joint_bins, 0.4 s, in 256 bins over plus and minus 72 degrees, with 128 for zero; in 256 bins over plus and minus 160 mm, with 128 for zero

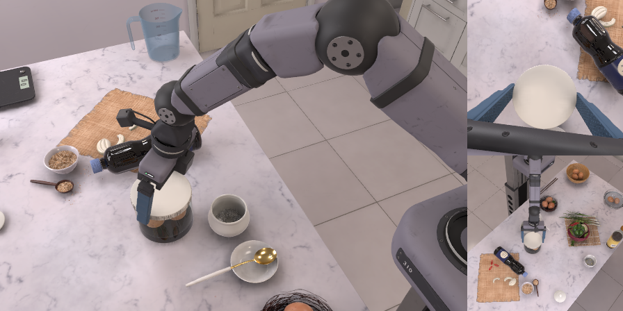R joints 47 48 86 -1 32 0, 436 -408 99, 16 -18 -97, -73 -68 0, 122. Torso joints 910. Camera 520 163 809, -27 -63 -73, -92 40 0

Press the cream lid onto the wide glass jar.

128 132 121 127 136 129 195 128
